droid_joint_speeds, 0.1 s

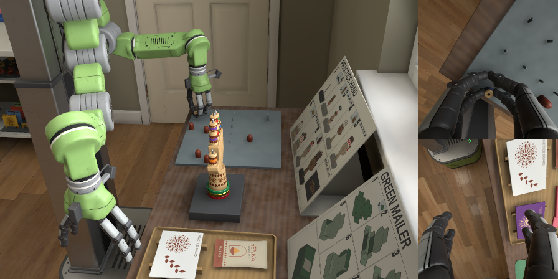R joints 72 -16 62 71 109 161 48, 200 -564 135, 0 1 -100, 98 -20 0, 126, tips 18 -74 147, 18 74 147, -18 74 147, -18 -74 147. L joints 0 -64 67 90 142 114 -92, 284 197 25, 0 0 -100, 59 -81 0, 0, tips 19 4 146, 18 -7 146, -18 -13 146, -18 15 146. Torso joints 669. Base. Camera 533 -1164 771, -14 84 -53, 99 13 -5

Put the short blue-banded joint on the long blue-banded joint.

[0.00, 0.00, 0.00, 0.00, 0.00, 0.00, 0.00, 0.00, 0.000, 0.000, 0.000, 0.000, 0.000, 0.000, 0.000, 0.000, 0.000, 0.000, 0.000, 0.000, 0.01, -0.10, 0.13, 0.08, -0.08, 0.15, -0.10, 1.00, 0.000, 0.000, 0.000, 0.000, 0.000, 0.000, 0.000, 0.000, 0.000, 0.000, 0.000, 0.000, 0.000, 0.000, 0.000, 0.00]
